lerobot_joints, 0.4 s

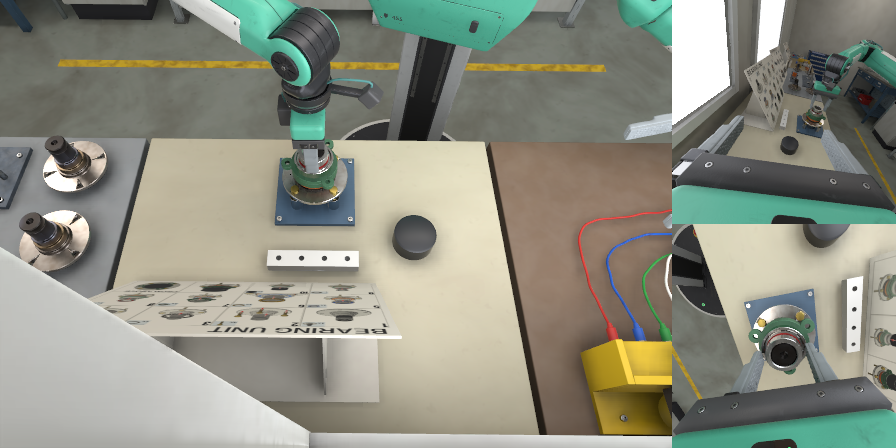R joints 109 37 -106 117 -78 79 -32, 488 -119 136, -1 1 -100, 95 33 0, 59. L joints 14 66 12 118 -55 62 -36, 502 320 306, 40 -89 -24, -91 -41 3, 110. Torso joints 604. Camera 891 64 717, -43 -15 -89, -34 94 0
{"right_j1.pos": 109.0, "right_j2.pos": 36.8, "right_j3.pos": -105.7, "right_j4.pos": 117.1, "right_j5.pos": -77.8, "right_j6.pos": 79.1, "right_j7.pos": -32.0, "right_grip.pos": 54, "left_j1.pos": 14.2, "left_j2.pos": 66.0, "left_j3.pos": 11.9, "left_j4.pos": 117.9, "left_j5.pos": -54.5, "left_j6.pos": 61.7, "left_j7.pos": -36.3, "left_grip.pos": 100, "t1.pos": 604.4}

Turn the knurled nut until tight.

{"right_j1.pos": 106.1, "right_j2.pos": 37.3, "right_j3.pos": -102.4, "right_j4.pos": 117.0, "right_j5.pos": -79.3, "right_j6.pos": 81.7, "right_j7.pos": -83.2, "right_grip.pos": 54, "left_j1.pos": 14.0, "left_j2.pos": 65.9, "left_j3.pos": 12.0, "left_j4.pos": 117.9, "left_j5.pos": -54.6, "left_j6.pos": 61.7, "left_j7.pos": -36.4, "left_grip.pos": 100, "t1.pos": 605.3}
